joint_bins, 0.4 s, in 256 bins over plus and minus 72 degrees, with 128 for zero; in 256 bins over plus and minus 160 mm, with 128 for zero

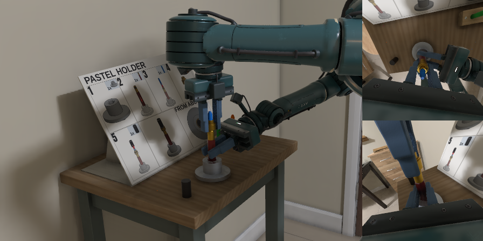R joints 36 39 -71 107 -146 10 13, 454 20 66, 48 84 -26, 87 -50 0, 17. L joints 94 16 -99 91 -87 83 41, 450 15 133, 0 1 -100, -56 -83 -1, 25. Torso joints 388. Base. Camera 29 966 484, 44 -84 -31, -89 -45 -6

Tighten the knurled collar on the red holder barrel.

128 128 128 128 128 128 128 27 127 128 130 128 127 129 68 48 128 128 128 128
